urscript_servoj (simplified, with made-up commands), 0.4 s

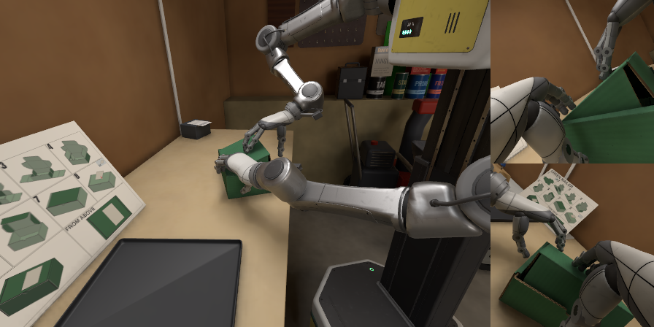R joints 56 55 -122 128 -23 -83 128, 460 -187 956, 28 1 -96, 96 3 28, 104, tips 9 -10 133, 25 114 134, 6 115 135, -11 113 132. L joints 27 22 -64 79 -19 3 63, 574 -99 918, 21 -59 -78, -51 61 -60, 74, tips 11 -5 134, 25 -95 136, 6 -96 135, -11 -97 131. Torso joints 911. Camera 636 527 1263, -14 -89 -43, -98 17 -4
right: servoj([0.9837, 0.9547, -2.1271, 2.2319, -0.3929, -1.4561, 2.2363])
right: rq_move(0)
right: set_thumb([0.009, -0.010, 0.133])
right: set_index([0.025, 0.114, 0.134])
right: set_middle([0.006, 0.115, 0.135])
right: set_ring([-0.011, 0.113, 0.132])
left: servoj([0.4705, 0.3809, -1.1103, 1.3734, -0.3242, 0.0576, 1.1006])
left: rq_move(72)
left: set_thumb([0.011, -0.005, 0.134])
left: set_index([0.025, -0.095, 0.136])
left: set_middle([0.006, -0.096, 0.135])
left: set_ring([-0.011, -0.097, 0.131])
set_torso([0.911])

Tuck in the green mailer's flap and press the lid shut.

right: servoj([0.9617, 0.9436, -2.1285, 2.2151, -0.4057, -1.4571, 2.2401])
right: set_thumb([0.008, -0.010, 0.133])
right: set_index([0.025, 0.112, 0.134])
right: set_middle([0.006, 0.112, 0.136])
right: set_ring([-0.011, 0.112, 0.132])
left: servoj([0.4767, 0.3834, -1.1224, 1.3701, -0.3229, 0.0526, 1.1041])
left: rq_move(108)
left: set_index([0.025, -0.085, 0.136])
left: set_middle([0.006, -0.097, 0.135])
